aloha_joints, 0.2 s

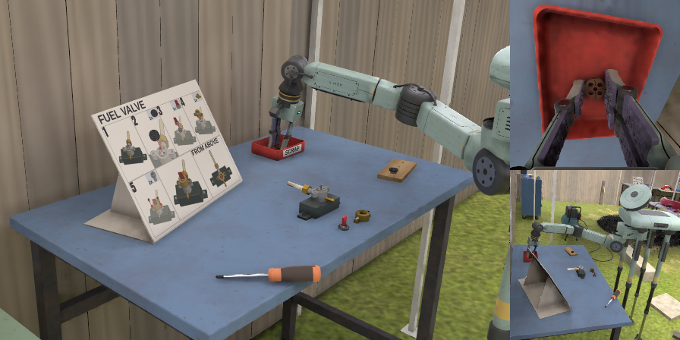R joints 25 99 -85 54 -92 89 -76, 941 23 30, 21 0 -98, 94 26 20, 23. Torso joints 585. Base. Camera -384 1311 631, 70 -63 -35, -66 -75 3
[0.438, 1.722, -1.483, 0.935, -1.605, 1.548, -1.332, 0.20, 0.585, 0.000, 0.000, 0.000]

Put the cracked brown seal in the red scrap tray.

[0.439, 1.720, -1.484, 0.937, -1.605, 1.546, -1.331, 0.00, 0.585, 0.000, 0.000, 0.000]
